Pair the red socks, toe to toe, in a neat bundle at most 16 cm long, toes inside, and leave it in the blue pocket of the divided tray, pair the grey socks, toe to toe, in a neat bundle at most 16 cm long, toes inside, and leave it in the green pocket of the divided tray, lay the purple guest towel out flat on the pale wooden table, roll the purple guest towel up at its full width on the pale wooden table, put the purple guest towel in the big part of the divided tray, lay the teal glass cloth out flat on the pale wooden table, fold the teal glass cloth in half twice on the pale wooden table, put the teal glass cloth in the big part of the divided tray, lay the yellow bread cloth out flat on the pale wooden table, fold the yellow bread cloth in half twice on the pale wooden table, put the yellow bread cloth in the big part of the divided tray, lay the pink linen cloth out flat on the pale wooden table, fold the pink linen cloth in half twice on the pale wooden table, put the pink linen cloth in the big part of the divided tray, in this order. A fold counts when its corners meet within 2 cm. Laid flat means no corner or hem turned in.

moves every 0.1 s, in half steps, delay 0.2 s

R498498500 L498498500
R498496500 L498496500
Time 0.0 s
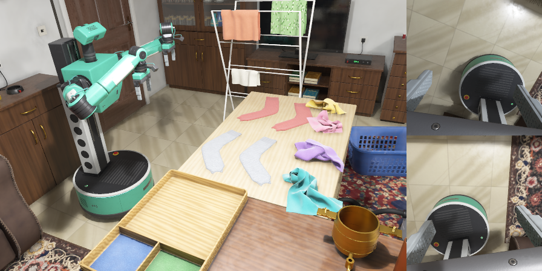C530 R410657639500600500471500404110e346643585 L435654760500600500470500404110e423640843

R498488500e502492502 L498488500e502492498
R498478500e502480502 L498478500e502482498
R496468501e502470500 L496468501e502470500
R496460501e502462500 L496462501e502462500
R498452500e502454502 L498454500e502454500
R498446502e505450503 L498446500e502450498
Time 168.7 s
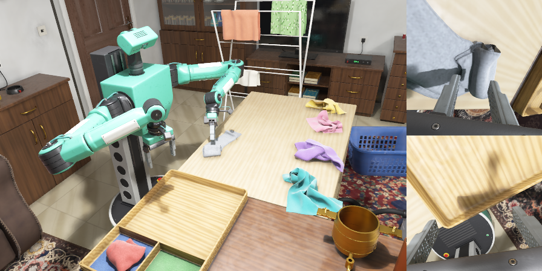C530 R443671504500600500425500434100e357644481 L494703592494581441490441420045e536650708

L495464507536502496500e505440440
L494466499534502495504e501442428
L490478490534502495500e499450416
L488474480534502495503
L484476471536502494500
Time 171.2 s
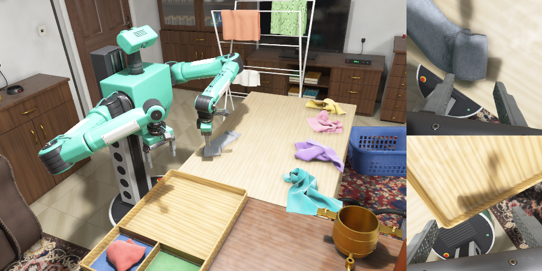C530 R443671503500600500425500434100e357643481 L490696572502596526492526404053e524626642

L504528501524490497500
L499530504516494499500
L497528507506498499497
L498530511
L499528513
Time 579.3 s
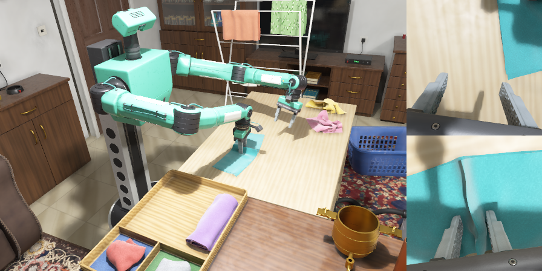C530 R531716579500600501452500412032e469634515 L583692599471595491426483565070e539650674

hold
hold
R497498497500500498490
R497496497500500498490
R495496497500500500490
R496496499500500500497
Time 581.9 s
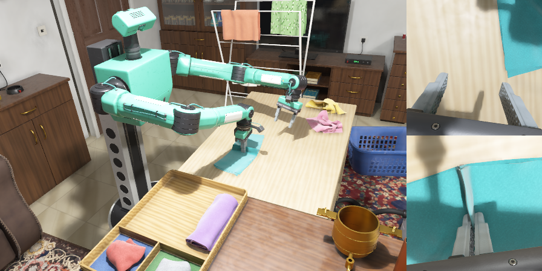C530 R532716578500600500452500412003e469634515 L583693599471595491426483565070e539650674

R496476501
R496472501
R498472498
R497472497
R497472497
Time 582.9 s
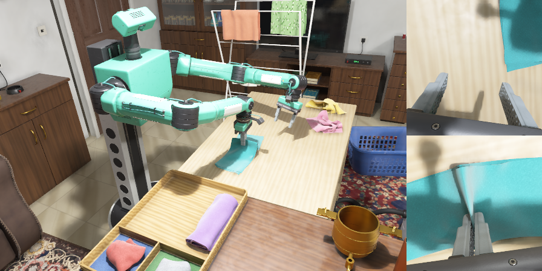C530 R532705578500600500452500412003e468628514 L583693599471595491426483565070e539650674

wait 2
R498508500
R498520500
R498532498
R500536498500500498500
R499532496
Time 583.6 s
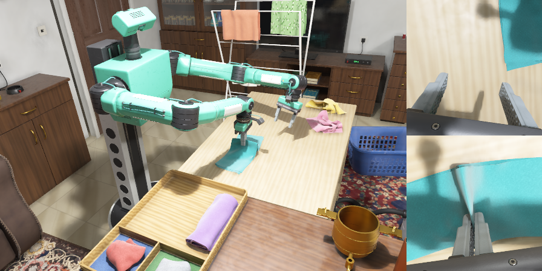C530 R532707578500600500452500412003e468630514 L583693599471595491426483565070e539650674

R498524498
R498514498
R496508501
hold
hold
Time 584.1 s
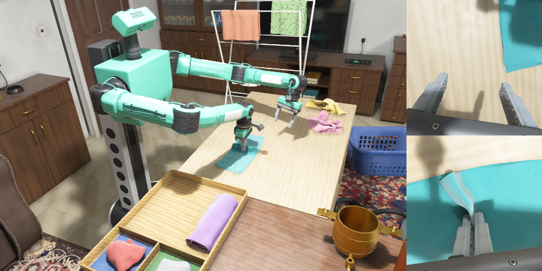C530 R532714578501600500452500412003e468633515 L583692599471595491426483565070e539650674

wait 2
R498498500500500500514 L496496501502500498500
R498498500500500500508 L494496501502498498500
L491496504503496495500
R498496498502500500507 L487496505503496495504
L481496508503496495500
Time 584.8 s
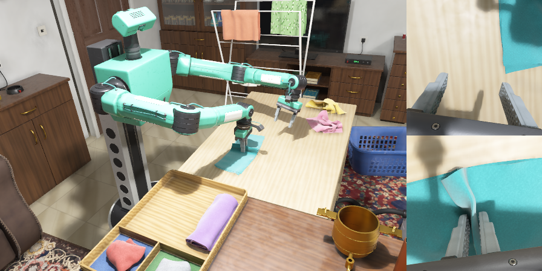C530 R532714578500600500452500412011e468633515 L583692599472596492425484564070e539650675

R495496497500500500509 L475498509503496495497
R495496497 L472498514503496495500
R496494499500500500507 L470496515503494495500
R498490498500502500500 L468496515503492493500
R498484498500504500506 L464500514503492493503
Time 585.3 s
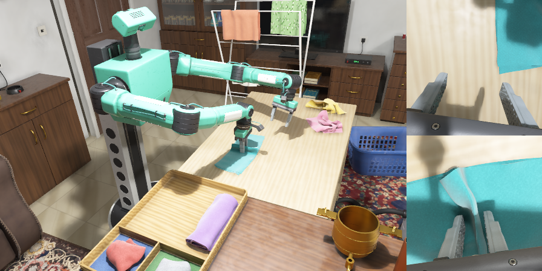C530 R532714577500600500452500412033e468633514 L578692602477597494422486561071e538651682

R495466497500508500500 L455506518502490491500
R491450498500510500506 L447508520502488489500
R491448496500514500500 L447510521502486489500
R491462496500516500503 L453510518502488491503
R494476493500524500500 L462508512503492495500
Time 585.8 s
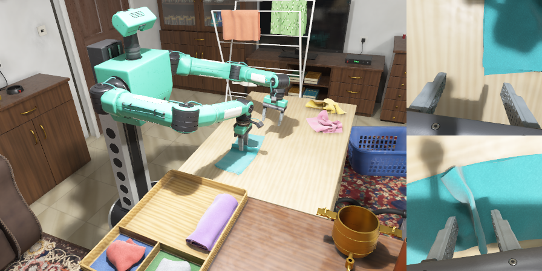C530 R531706577500600500447500415045e467628513 L568694606486599494415491553074e535654694

R492488490500530500504 L469506509503496497500
R489492486500534500500 L475504507502496498500
R487492486500534500504 L473504510
R487492486500534500500 L473504510500498498500
R485492485500534500504e491490488 L475504509502498498505e497504505
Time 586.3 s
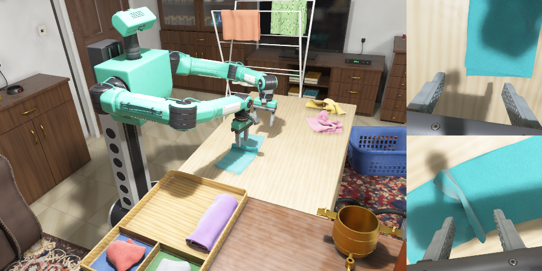C530 R529702575500600500428500431056e466626510 L559696610491599495412494547077e533655699

R486492481500536500500 L479502509502496498500
R485492479500534500503 L479502507502496498500
R481494477500534500500 L479502507502496498500
R480494474500534498504 L481502506
R477494470500534500500 L483502506500498498500
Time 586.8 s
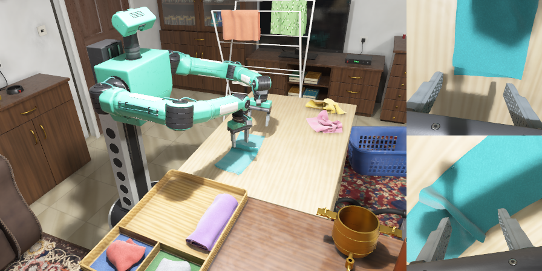C530 R526700570500600500410500457063e462623505 L554697612493600495411496545082e532656703

R477494468500534500504 L483504506500496498500
R474494467500534500500 L483504506502496498500
R476494464500534500504 L485502505502496498500
R476498464500534500500 L486502503502496498500
R476500466500534500503 L488502503502498498500
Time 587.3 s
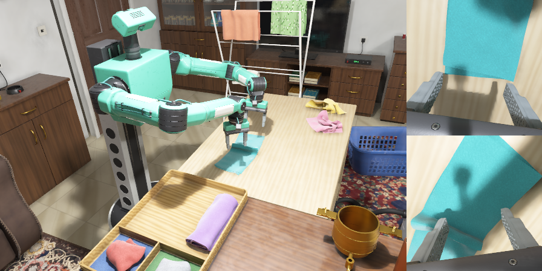C530 R520699563501600500401501486075e456622497 L550699614495600496409497542082e531656705

R474500465500534500500 L490500502502498498500
R475498460500534500504 L490498502502496498504
R472498455500536500500 L490498502502496498500
R470498453500534500500 L494500501502496498500
R473496461500528500500e470492474 L496500501500498498497
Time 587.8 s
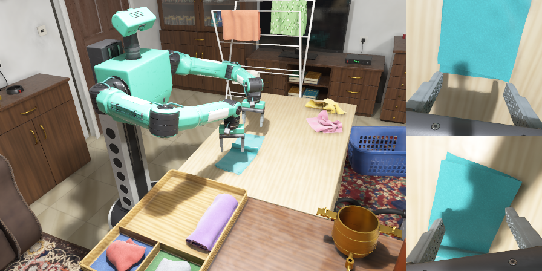C530 R514699553501600500402501517082e449621489 L548699614497600497408499539086e530657706

R480496474500520500500 L498498500500498498500
R489496486
R495498495500502500505
R498498500500500500500 L498498498
R498498500500500500497
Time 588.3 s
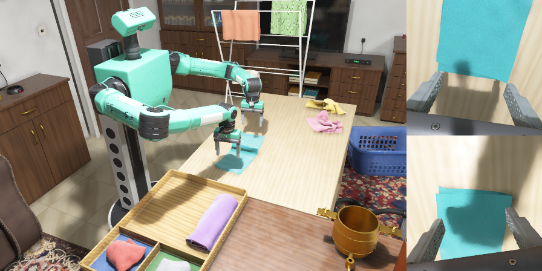C530 R510699546501600500406501535082e443620485 L547699615498600497407500537083e530657706

hold
hold
hold
R496514501500504500503 L496512499502504498504
R495530503500510500509 L496526499502506498510
R493546506500518500500 L494542499502508500500
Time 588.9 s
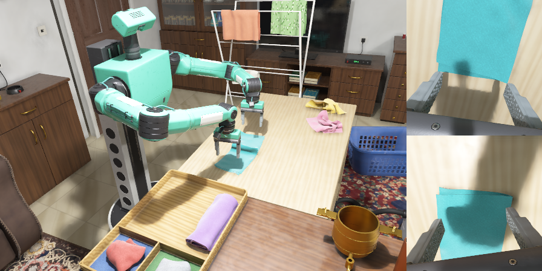C530 R510699546501600500407501536084e444620485 L547700614499600497407500537083e530657706

R495552505500522500503 L494548501504510499503
R496548501500518500500 L494544499503510497500
R498538498500514500500 L496536499502508498500
R496528499 L496528499
R496524501 L496524501
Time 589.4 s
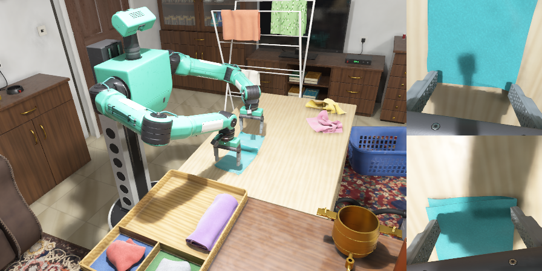C530 R509711547500600500413500549096e445627486 L547711614500600500411500545096e529661706

R496516501 L496516501
R498508498 L498508498
hold
hold
L498498500
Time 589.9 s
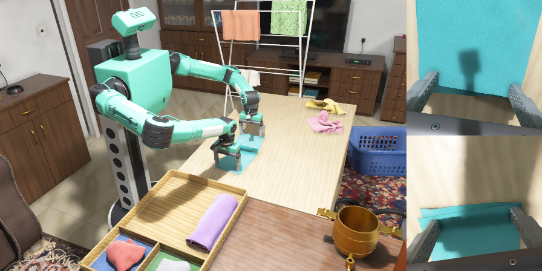C530 R508716547500600500414500551096e445629486 L546716614500600500411500546096e528663706

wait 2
R498502500 L498502500
R498506500 L498504500
R498506500 L498506500
R498506500 L498504500
hold
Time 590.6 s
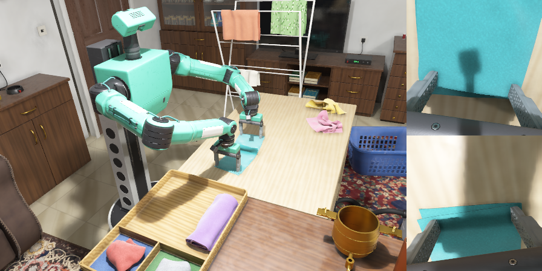C530 R509716547500600499414500551096e445629486 L546716614500600499411500546096e528663706

R498504498
R497504495 L503504503
R496504489 L506504507
R495502487 L508502510
R495502485 L508502510502502500500
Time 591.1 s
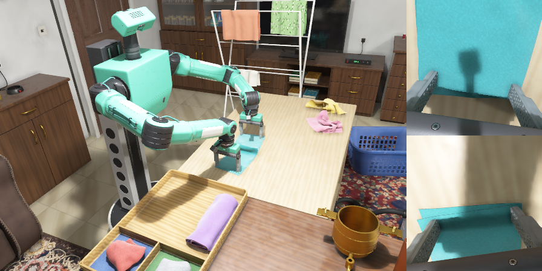C530 R508716546500600500414500551096e445630486 L547716615500600499411500546096e528663706

R495504485500498500500 L510502510
R495504485 L508502510
R495502485 L508502510
R495502485 L508502510500502500500
R495504485 L508502510
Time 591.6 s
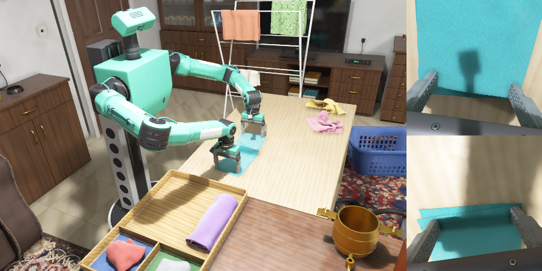C530 R508716543501600500413500550096e443629484 L549716617500600500411500546096e528662707

R495504485500498500500 L508502510
R494502483 L508502510
R494504483 L508502510
R495504485 L508502510500502500500
R495502485 L510502510
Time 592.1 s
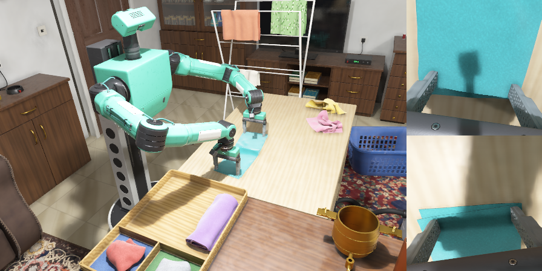C530 R507716539501600500413500549096e440629482 L552716619500600500412500547096e527661709

R495504485500498500500 L510504510
R495504485 L508502510
L504502507502500500500
hold
R497504497 L500502502
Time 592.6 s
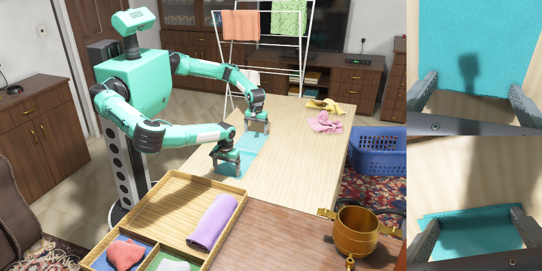C530 R507716536501600501412500548096e439629481 L554716621500600499412500548096e527661711

hold
R497502497498500502500
R497502497500500508500 L498502502503500503500
R497500497503500512500 L498500502506500509500
hold
hold
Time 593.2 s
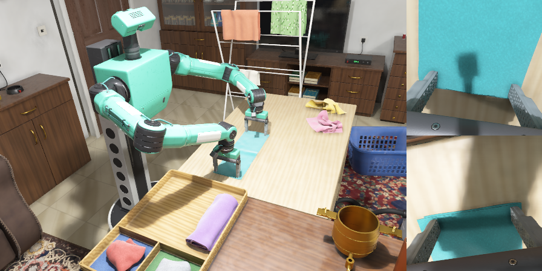C530 R507716536497600501412497548096e440629482 L554716622497600501413497548096e527661709

L498504500502500502500
R496504499 L498502502
R494502499501502504500 L495502503
R490502502 L493502504
R486502503 L489502506
R484502503 L487500507
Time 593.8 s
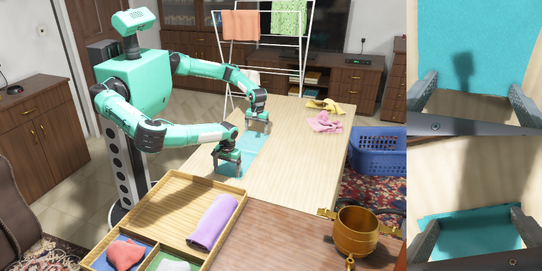C530 R507715536496600502412495548096e440629482 L554716622496600502413496549097e528660709

R487502505 L487500507
R487500505 L489502506
R486500503 L489500506
R488502503 L489500506
R490502502
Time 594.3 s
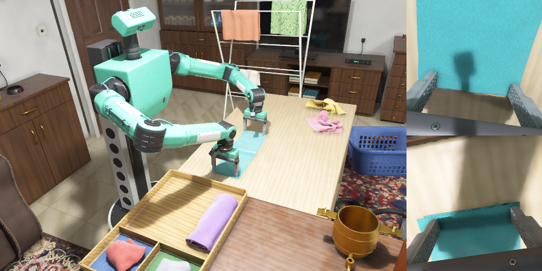C530 R504715537495600502413495548096e439629481 L552716623496600502413496549096e527660711

hold
hold
hold
R498494500 L498494500
R498486498 L498486502
R496476499500498500500 L500476500500500502500
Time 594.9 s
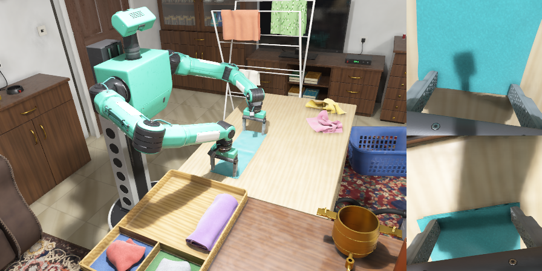C530 R503715538495600502413495548096e439629481 L551716624496600502413495549096e527660711

R496470501500496500496 L500468500500500502497
R499472506500484500500 L500466498498500500507
R504478511500472498495 L500470500496500501497
R510480518502464498500 L498474502496500501500
R518478525502464498495 L500474502496500501495
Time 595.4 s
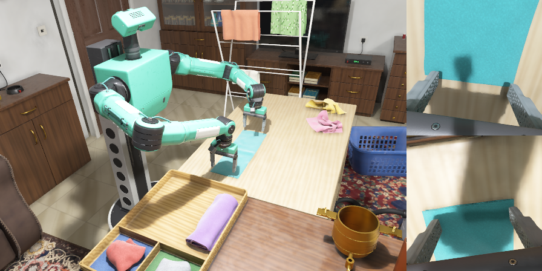C530 R504709539495600501408495539088e439626481 L552709624495600501413495548093e527658712

R522480534500464498500 L503474503494500499500
R525482542499464496496 L505474505494500499497
R526484544499464496500 L505474505494500499500
R526486546500464498496 L505474503494500501497
R527488548500464498500 L505476505496500501500
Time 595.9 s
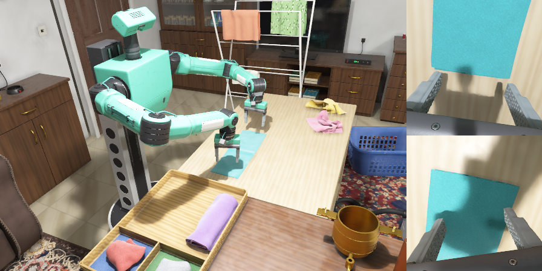C530 R510705547498600500400498507079e446624487 L553703625495600496413497549085e527655715

R527490548500464498495e539496539 L506478509496500501500
R524492546501466496500e534496536 L506478509494500499500e498490511
R523492542501466496500 L506480507494500499496
R522494538502464498500 L505480503
R520502537500464500495 L503484505498500500500
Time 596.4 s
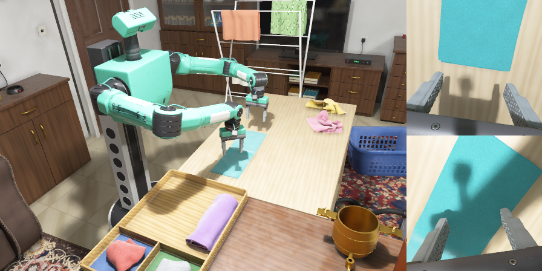C530 R517702559500600499403500475070e455623495 L555697626494599491413499549078e526653718

R521506539500464500500 L503482505497498503500
R523506540500464498500 L502482508497498503496
R521508541500464498500 L502482508
R516512537500464500496 L504484507498500500500
R514516536500464500500 L506486507496500501500
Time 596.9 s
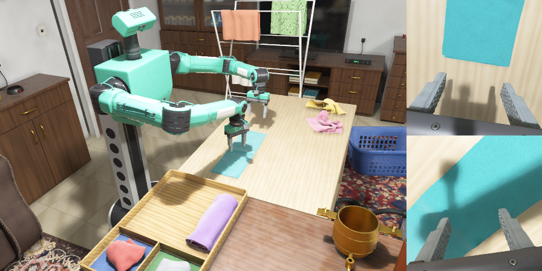C530 R524704570500600499417500445065e462626504 L556693628493599489412499548074e526651720

R513518534500464500497 L506486507496500501497
R513518530500466498500 L503486505497500503507
R511516524500466498500 L501488504
R507514515502468500500 L498492502498500500500
R504516507502472500500 L496496501498500500500
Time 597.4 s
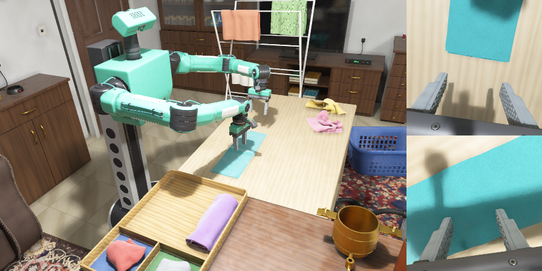C530 R528709578500600499438499421058e467629512 L558690630491599486412499548071e525650721

R501516504500482500500
R499518504500492500503 L498498498500500500503
R498516502500496500500
R498516500500496498495 L498498500500502500496
R498514498
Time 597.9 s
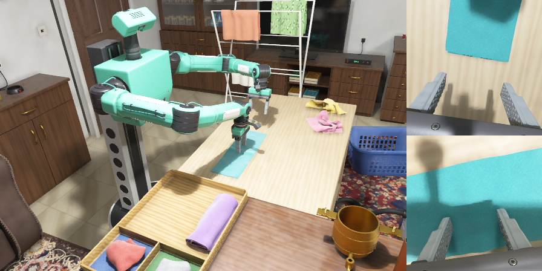C530 R529714579500600500451499413061e468633514 L558690630491598485412499548074e525650722

R498510498 L498498498500500500500
L498496498
hold
hold
hold
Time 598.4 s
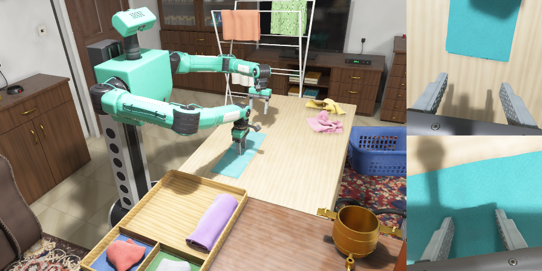C530 R529716579501600499452500412056e468634515 L558690630491598485413499549070e525650722

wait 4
L496498499
hold
hold
hold
R498500500
R498502500
R498504500
R498504498
R498506498
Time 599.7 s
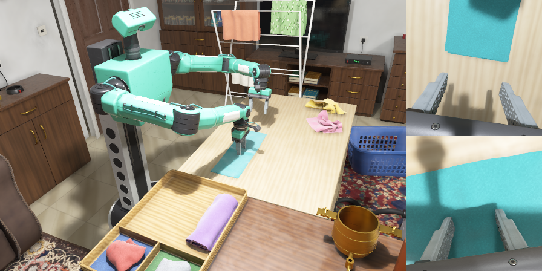C530 R529716579501600499452500413055e468634515 L558690630491598485413499549070e525650722

R498504498
R498504498500500500490
R498504498500500500490
L498498498
R496502499500500500503
R496502499500500500494
R498504498500500500490
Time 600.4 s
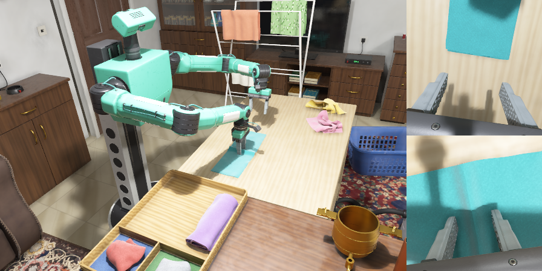C530 R529716579501600500452500413049e468634515 L558690630491598485413499549070e525650722

hold
R498502498500500500503
R498502498500500500494
R498504498500500500490
R498504498498500500490
